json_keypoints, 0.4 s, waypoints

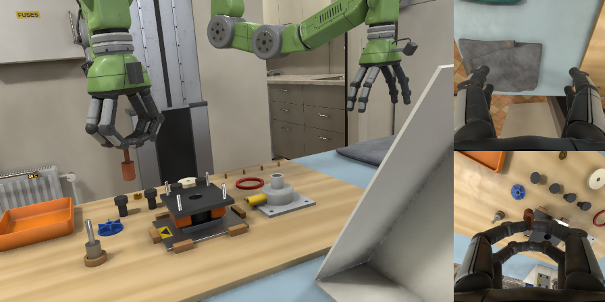R 531 -223 159, 1 1 -100, -45 89 0, 2, tips 18 -9 131, 18 10 131, -18 5 129, -18 -5 129. L 477 386 153, 0 0 -100, 0 -100 0, 126, tips 18 74 147, 18 -74 147, -18 -74 147, -18 74 147. Base. Camera 1091 -290 280, -89 38 -25, 41 91 -9
{"right": {"points": [530.0, -223.5, 279.3, 536.0, -232.5, 159.3, 526.0, -212.8, 159.4], "thumb": [18.3, -8.6, 130.8], "index": [18.4, 9.5, 131.0], "middle": [-18.4, 5.0, 128.8], "ring": [-18.4, -5.3, 129.1]}, "left": {"points": [477.7, 386.0, 273.4, 477.5, 312.8, 153.5, 477.4, 458.9, 153.2], "thumb": [18.4, 74.0, 146.6], "index": [18.4, -74.1, 146.5], "middle": [-18.4, -74.1, 146.5], "ring": [-18.4, 74.1, 146.5]}, "base": [0.0, 0.0, 0.000]}

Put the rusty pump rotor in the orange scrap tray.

{"right": {"points": [450.3, -354.3, 245.0, 454.6, -363.0, 124.9, 445.6, -345.2, 125.0], "thumb": [18.4, 7.4, 118.8], "index": [18.4, -15.4, 112.0], "middle": [-18.4, -15.9, 112.9], "ring": [-18.4, 15.7, 113.3]}, "left": {"points": [478.1, 385.6, 273.3, 477.8, 312.6, 153.3, 477.8, 458.7, 153.3]}}
